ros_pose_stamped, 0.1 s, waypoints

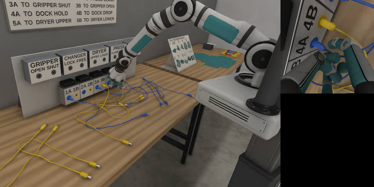R 778 238 66, 53 -1 -85, -82 25 -52, 32, tips 0 28 99, 15 -5 147, 16 22 108, -9 13 147, 14 5 118. Base. Camera -252 791 593, 71 -54 -45, -57 -82 9
pose: {position: {x: 0.7778, y: 0.2382, z: 0.0657}, orientation: {x: -0.589, y: 0.760, z: -0.175, w: 0.214}}
gripper: {position: 0.0315}
thumb: {thumb_x: 0.0000, thumb_y: 0.0285, thumb_z: 0.0990}
index: {index_x: 0.0151, index_y: -0.0053, index_z: 0.1466}
middle: {middle_x: 0.0157, middle_y: 0.0221, middle_z: 0.1081}
ring: {ring_x: -0.0094, ring_y: 0.0126, ring_z: 0.1469}
little: {little_x: 0.0144, little_y: 0.0047, little_z: 0.1183}
base: {forward: 0.0000, left: 0.0000, turn_left: 0.000}

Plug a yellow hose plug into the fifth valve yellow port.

pose: {position: {x: 0.7417, y: 0.2252, z: 0.0873}, orientation: {x: -0.589, y: 0.760, z: -0.175, w: 0.214}}
gripper: {position: 0.0312}
thumb: {thumb_x: 0.0000, thumb_y: 0.0279, thumb_z: 0.1004}
index: {index_x: 0.0153, index_y: -0.0052, index_z: 0.1466}
middle: {middle_x: 0.0156, middle_y: 0.0222, middle_z: 0.1082}
ring: {ring_x: -0.0095, ring_y: 0.0127, ring_z: 0.1469}
little: {little_x: 0.0146, little_y: 0.0051, little_z: 0.1171}
